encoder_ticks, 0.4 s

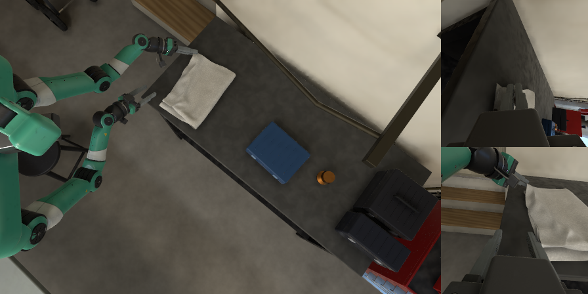R joints -65 25 81 -30 -50 33, 334 290 57, 69 56 -47, 63 -78 0, 45. L joints 37 36 58 49 -52 27, 568 440 46, 88 -10 -47, 46 -12 88, 3. Torso joints 253. Base. Camera 562 -224 1139, 3 18 -98, 98 -20 -1
1312,2327,2965,1706,1481,2426,45,2464,2460,2703,2610,1453,2350,3,253,0,0,2048

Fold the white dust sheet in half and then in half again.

1312,2327,2965,1706,1481,2426,45,2461,2462,2687,2605,1461,2346,1,253,0,0,2048
